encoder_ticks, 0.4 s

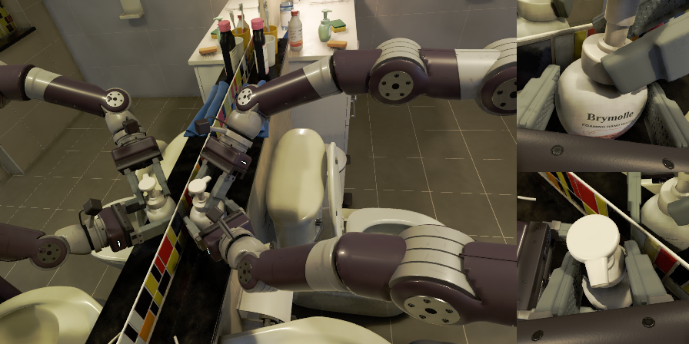R joints 7 82 -6 38 61 54 85, 742 -109 105, 46 66 -60, 82 -57 0, 43. L joints -15 87 9 33 125 37 41, 743 -105 58, 68 -70 -23, -72 -70 -1, 82. Torso joints 840. Camera 484 321 616, 21 -69 -69, -98 -17 -13
2122,2981,1981,2479,2740,2659,3015,43,1882,3034,2146,2428,3465,2474,2511,82,840

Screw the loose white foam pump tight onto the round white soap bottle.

2089,2823,2082,2674,2909,2450,2924,35,1882,3041,2138,2425,3456,2469,2523,53,839
